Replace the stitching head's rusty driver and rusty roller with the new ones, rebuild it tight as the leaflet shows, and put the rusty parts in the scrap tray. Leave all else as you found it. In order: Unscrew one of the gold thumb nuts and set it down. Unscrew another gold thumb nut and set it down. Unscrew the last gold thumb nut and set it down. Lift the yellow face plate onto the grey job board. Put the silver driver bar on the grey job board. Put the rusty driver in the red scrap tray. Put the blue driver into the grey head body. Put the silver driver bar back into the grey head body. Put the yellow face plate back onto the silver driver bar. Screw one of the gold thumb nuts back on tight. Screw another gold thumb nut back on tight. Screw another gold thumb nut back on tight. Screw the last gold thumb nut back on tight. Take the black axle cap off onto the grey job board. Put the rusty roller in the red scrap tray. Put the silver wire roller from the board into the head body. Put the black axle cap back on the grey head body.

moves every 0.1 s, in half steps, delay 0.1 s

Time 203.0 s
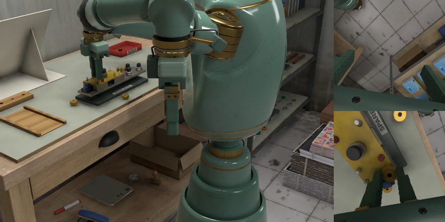C526 R439636596501600500561500421023e461556661 L501593436499600501499501400110e462555494

hold
hold
R498504501501542502500
R498504501501586502500
R498504501500602500500
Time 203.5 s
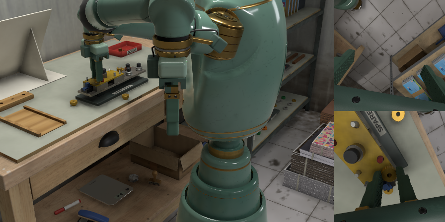C526 R439637596500600500543500410023e461556661 L502593436499600501499501400110e462555494

R498504501500606500500
R498504501500606500500
R498504501500608500500
R498504501500606500500
R499504503500606500500
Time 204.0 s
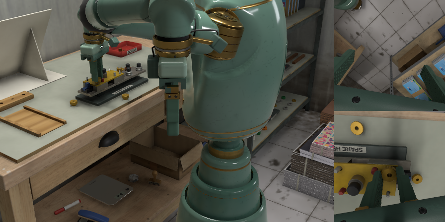C526 R439637596500600500449500414023e461559662 L502593436499600501499501400110e462555494

R499504503500606500500
R499504503500606500500
R499504503500606500500
R499504503500606500500
R499504503500608500500
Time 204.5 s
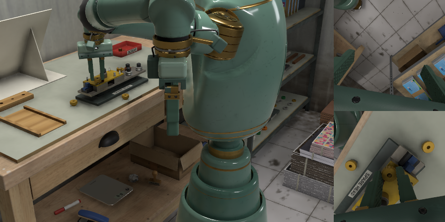C526 R439637596500600500400500494023e460563663 L502593436499600501499501400110e462555494

R499504503500608500500
R499504503500606500500
R499504503500604500500
R499504503500606500500
R501504502500606500500
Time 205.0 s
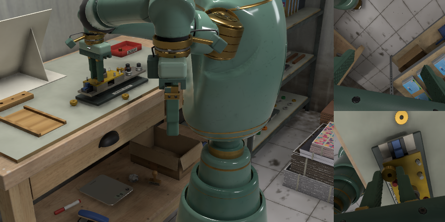C526 R439637596500600500440500580023e460567664 L502593436499600501499501400110e462555494

R501504502500606500500
R501504502500606500500
R501504502500606500500
R501504502499606498500
R501504502499606498500
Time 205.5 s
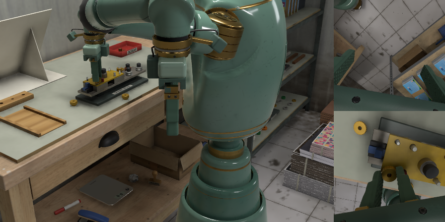C526 R439637596500600500533500595023e460572665 L501593436499600501499501400110e462555494

R501504502500606500500
R501504502500608500500
R501504502500606500500
R501504502500606500500
R501504502500606500500
